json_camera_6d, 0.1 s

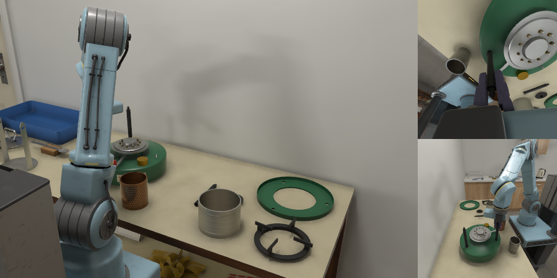R -341 -23 1263, -1 91 41, 79 -24 56, 12. Camera 668, 1 -91 -41
{"arm": {"position": [-0.341, -0.023, 1.263], "rotation": [-0.614, -0.328, 0.718, 0.789, -0.241, 0.565], "gripper": 0.012}}

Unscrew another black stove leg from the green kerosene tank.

{"arm": {"position": [-0.339, -0.022, 1.259], "rotation": [-0.905, -0.183, 0.384, 0.425, -0.363, 0.829], "gripper": 0.000}}
